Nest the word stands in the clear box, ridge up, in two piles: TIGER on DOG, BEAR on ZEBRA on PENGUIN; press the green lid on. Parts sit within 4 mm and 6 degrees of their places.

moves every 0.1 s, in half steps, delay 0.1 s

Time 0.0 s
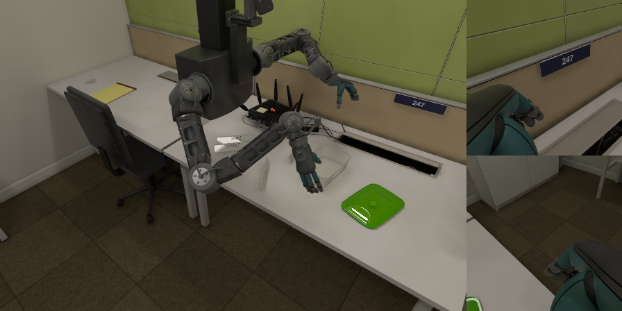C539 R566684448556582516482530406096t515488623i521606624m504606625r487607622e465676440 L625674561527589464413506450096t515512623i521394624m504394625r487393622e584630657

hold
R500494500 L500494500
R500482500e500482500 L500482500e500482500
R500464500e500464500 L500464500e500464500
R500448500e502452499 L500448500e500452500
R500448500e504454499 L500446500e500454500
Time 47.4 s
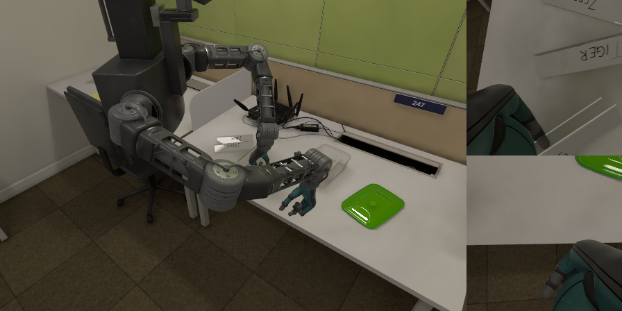C539 R535704425428567482565574516022t515521625i515572626m506544574r490540566e483628379 L523729510541591490588458479006t515468624i515438626m507456574r490460566e518622577

Lt500496500i501505500
Lt500496500i500505500
Lt500496500i500505500
Lt500495500i501505500
Lt500495500i501505500
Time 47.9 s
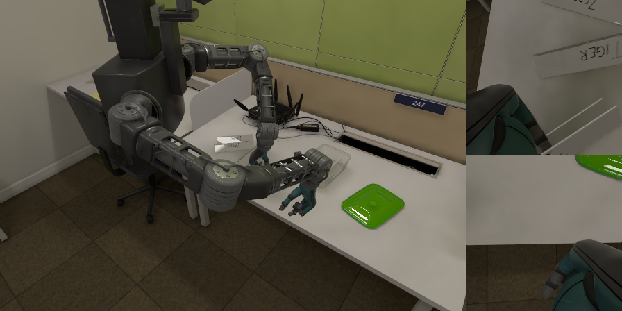C539 R535704425428567482565574516022t515521625i515572626m506544574r490540566e483628379 L523729510541591490588458479000t515462625i516445626m507456574r490460566e518622577

Lt500499499i500502499
Lt500495498i500506498m500500499r500500499
Lt501493497i501507497m500500497r500500497
Lt501490497i501504498
Lt501488497i501506498m500500497r500500497
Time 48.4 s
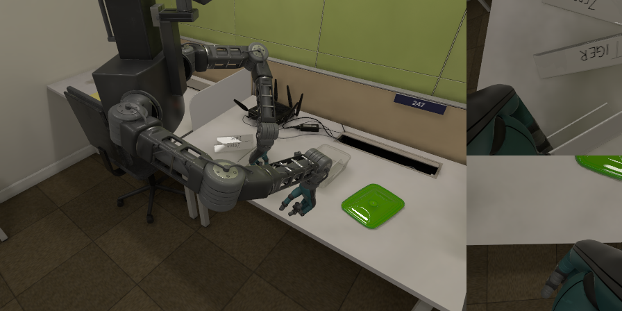C539 R535704425428567482565574516022t515521625i515572626m506544574r490540566e483628379 L523729510541591490588458479000t515463625i517450625m507456572r490460564e518622577

L504498499m500500497r500500497
L517492495501500498500m500500497
L527486492500500492500m500500497r500500497
L516490498496500470500
L491498505490500451500m500500497r500499498
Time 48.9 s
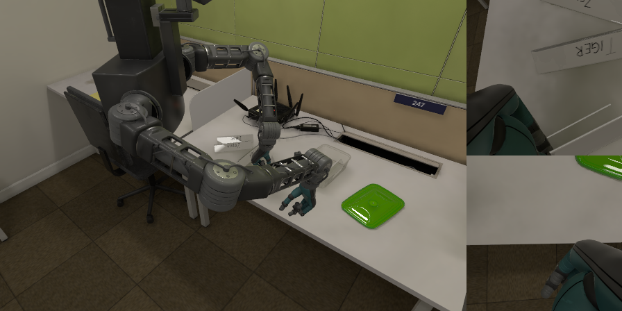C539 R535704425428567482565574516022t515521625i515572626m506544574r490540566e483628379 L528728509549587489584450480000t515462625i517449625m507456568r490460560e518620577

L469504509487500439500
L465506508486502437500
L466508506485502442500t502489497m500499498r500499499e478558525
L466512506487502448500e476568519
L463516509491500463500e487552499
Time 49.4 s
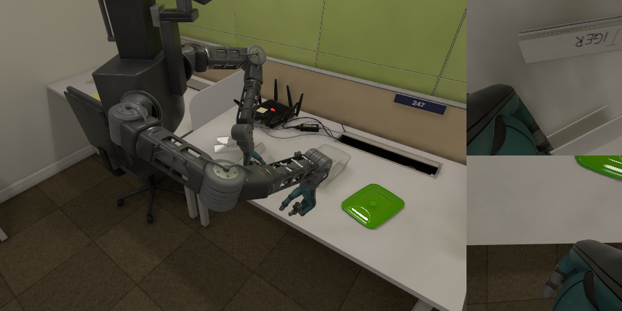C539 R535704425428567482565574516022t515521625i515572626m506544574r490540566e483628379 L522728510583552481550414488000t515462625i517449625m507455564r490458558e514629583

L460520507e505522480
L464522506501500504500e509504479
L469526507504500520500i501503499r500499499e499504498
L475526507504500522500t500483495e493508512
L485522506504500515500t499480495i500501500e494510508
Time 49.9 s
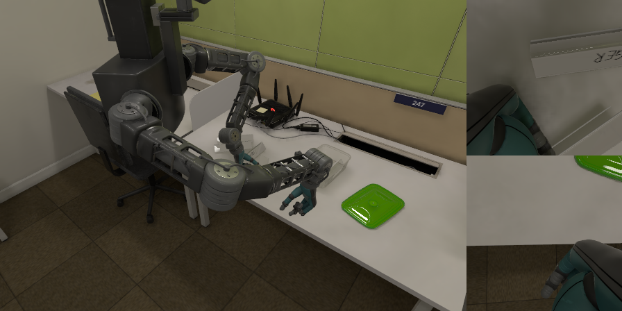C539 R535704425428567482565574516022t515521625i515572626m506544574r490540566e483628380 L514731512584551480550414489004t516474627i518457623m507455564r490457557e513632581

hold
hold
hold
hold
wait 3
Lt500477495i499497501m500501501r500501501
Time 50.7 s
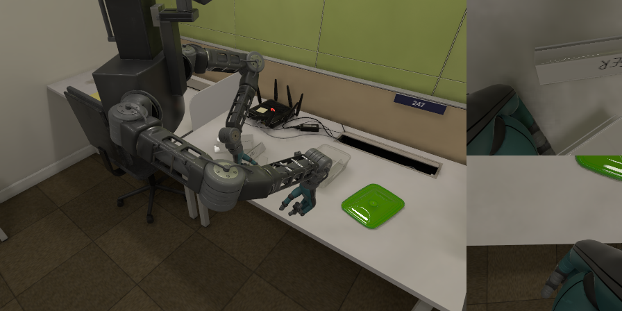C539 R535704425428567482565574516022t515521625i515572626m506544574r490540566e483628379 L513731512583552480551415488005t516476627i518457623m507455564r490457557e513632582

Lt500484496i499490502m500501505r500502504
Lt499491497i497482503m500502508r500503507
Lt500493497i498483502m500501508r500502507
Lt500490497m500500506r500500505
Lt500486496m500500502
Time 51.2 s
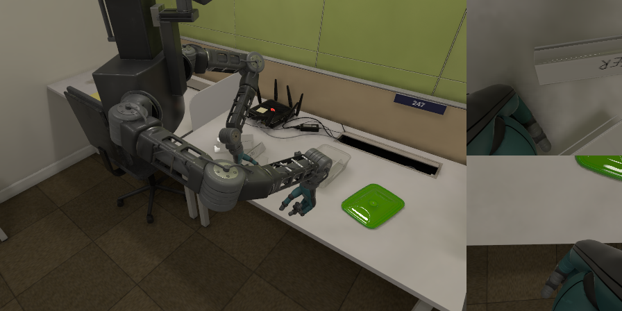C539 R535704425428567482565574516022t515521625i515572626m506544574r490540566e483628379 L513732512582553480552415488018t515481626i516439626m507457573r490460565e513633582

Lt500483496m500499501
Lt500482496
L490508503502500508500t500481496e496504507
L479506506504500515500t500481496e488510516
L469500509507500523500t500481496e484508525
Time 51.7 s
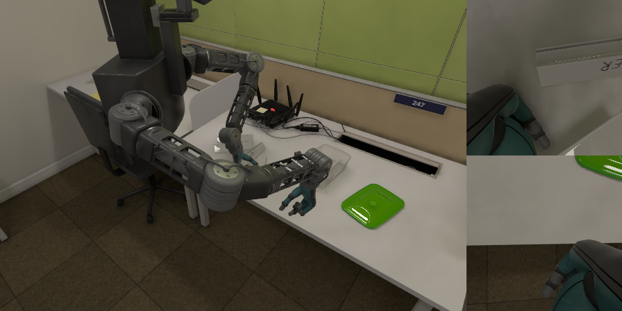C539 R535704425428567482565574516022t515521625i515572626m506544574r490540566e483628379 L512732512581555481554417488008t515469623i516437626m507456574r490460566e513633582

L471482506507500525500t500501501e484500532
L479460506506500529500t500508503e489480528
L488438501508500535500t500510503
L498430499508500535500
L499438498506498529500
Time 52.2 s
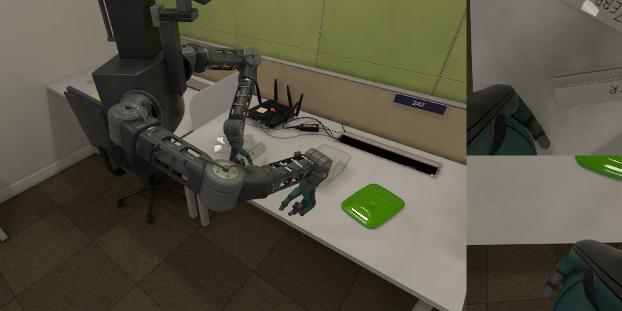C539 R535704425428567482565574516022t515521625i515572626m506544574r490540566e483628379 L506723514563576485574435482007t515469624i516437626m507456574r490460566e511627589

L498458499504498520500
L498480501503500510500
hold
L502502499
hold
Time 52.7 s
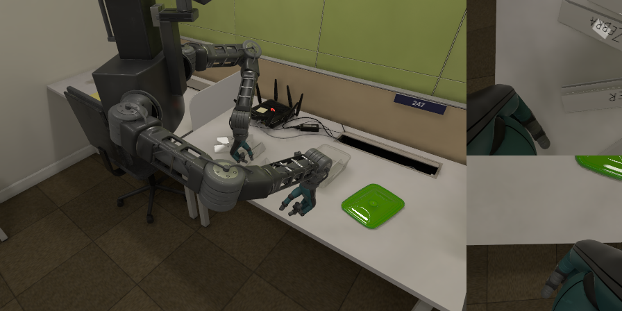C539 R535704425428567482565574516022t515521625i515572626m506544574r490540566e483628379 L505717514556582487580443481008t515470624i516437626m507456574r490460566e511623590

Rt500491500i504493500m500496501r500495499
Rt500478500i504492500m500500506
Rt500479500i504492500m499502508r500495499
Rt500485500i503494500m499503508r501497501
Rm499504508
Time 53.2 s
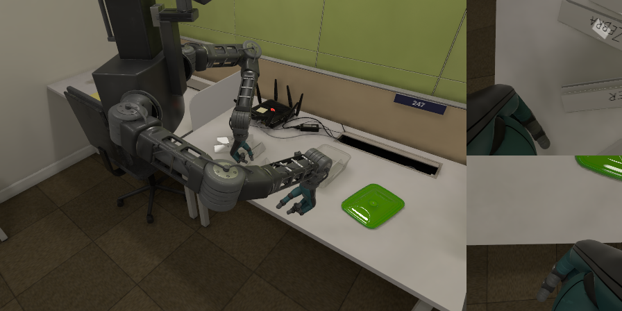C539 R535704425428567482565574516039t515500625i520563626m505544582r490534566e483628379 L505717514556582487580443481008t515470624i516437626m507456574r490460566e511624590

Rm500504508
Rm500503507
Rm500502505
Rm500501504
Rm500500504
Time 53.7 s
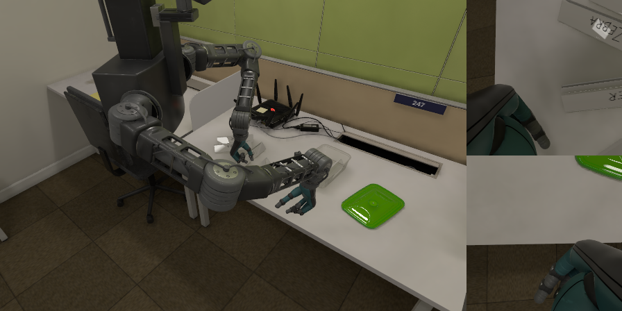C539 R535704425428567482565574516042t515498625i521561626m505548592r491533567e483628379 L505717514556582487580443481008t515470624i516437626m507456574r490460566e511624590

Rm500500504
Rm500500504
Rm500500504
Rm500500504 Lt500501500i500499500
R495500512501502489500m500500504 L505494505501510504500t500509500i500491500
R490502530502504472500m500501504 L514486513502524508500i499491500
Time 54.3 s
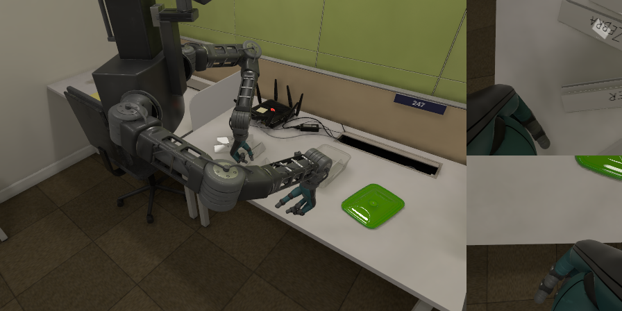C539 R535704426429568483567573516042t515498625i521561626m505548600r491533567e483628379 L506717514555582486580443479011t515471624i516435626m507456574r490460566e511623590

R480504554505506451500m500501504 L526476524504544513500
R471508573508508433500m500501504 L535472534505560517500e490452524
R463510590512512426500m500501504 L542472538503570518500
R460512601515514427500m500501504e473518479 L543478535501574512500
R458514614516516433500m500501504e496534507 L542490536498574507500e473488535
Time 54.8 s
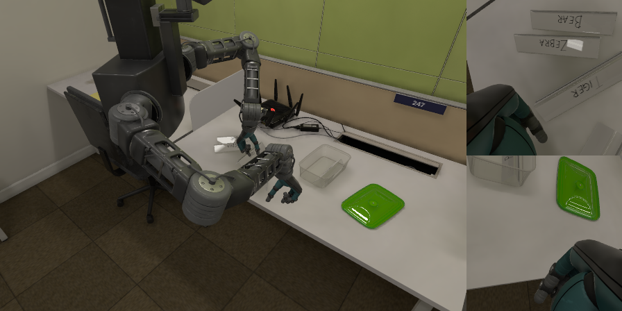C539 R531707441468594491593533513042t515498625i521561626m505549606r491533567e475628370 L512712520535588468569453445021t515478624i515428626m507456574r490460566e509615595

R457518625516518439500m500501504e512558536 L545502539492576502500e466504547
R458520631517520449500m500501504e522582562 L543516542485578498500e455512552
R461518632516520460500m500502504e529586585 L543526542477578494500e445518555
R463520631514520469500m499502504e532586603 L543538540471574492500e443522554
R462520629513520473500m499502504e528582619 L540546538466568491500
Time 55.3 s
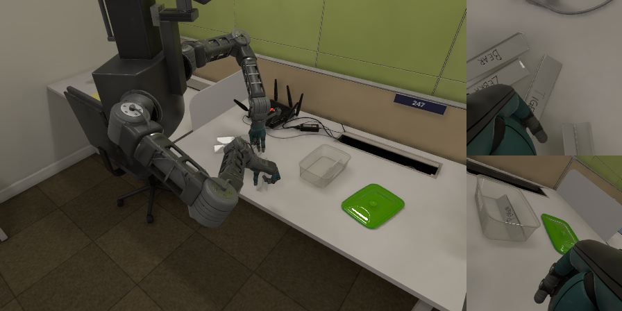C539 R521711476513599506599487497044t515498625i521561626m505552614r491533567e479647385 L523715529504581441516441421021t515478624i515428626m507456574r490460566e496616609

R460524630512522476500m500502504e517580630 L537546535466560489500
R461522632511520472500m500502504e505574642 L529538527471546492500
R462524629509520466500m500503504e493568650 L520526517479530493500
R462524623509518458500m500503504e470570648 L508512506489514497500
R464520608509518458500m500503503e446570630
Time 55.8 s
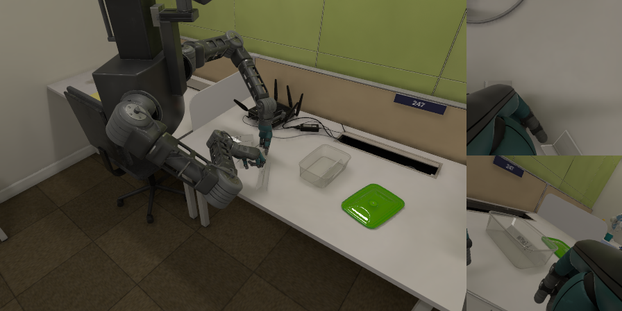C539 R513717509541591510590462477046t515498625i521561626m504556620r491533567e479665420 L529723535485567427487426434021t515478624i515428626m507456574r490460566e490619614

R470516584507514465500m500503503e437562601
R481510551504508476500m500503503e450540564
R494506523501502487500m500503503e473518529
R499502504e491504507
hold
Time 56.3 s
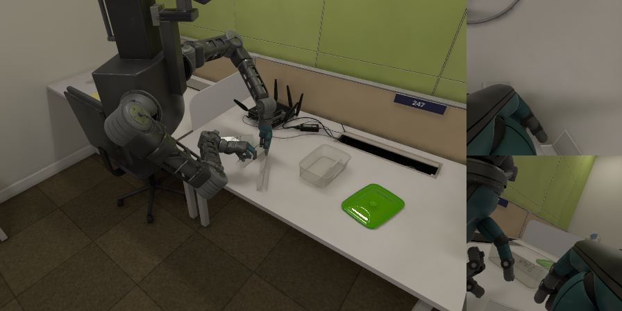C539 R509719521557581509580447470048t515498625i521561626m504561625r491533567e469674435 L529723534485567427487426435021t515478624i515428626m507456574r490460566e490618614

R499500498500500500500
L500502500
L499514498
L498528494
L496536493e511522488
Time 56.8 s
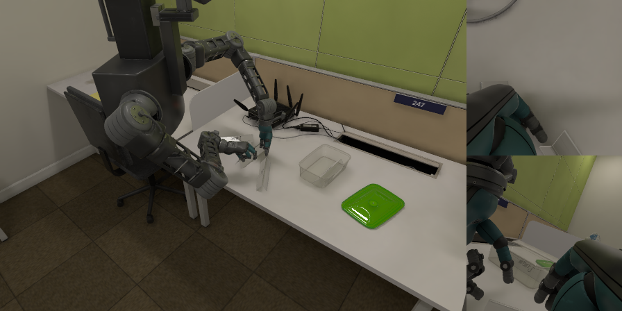C539 R509719521557581509580447470048t515498625i521561626m504561625r491533567e469674435 L528726534485567427487426435021t515478624i515428626m507456574r490460566e492619612

L495534491e506524492
L494522481e509522489
L493506467
L493486462
L495470468
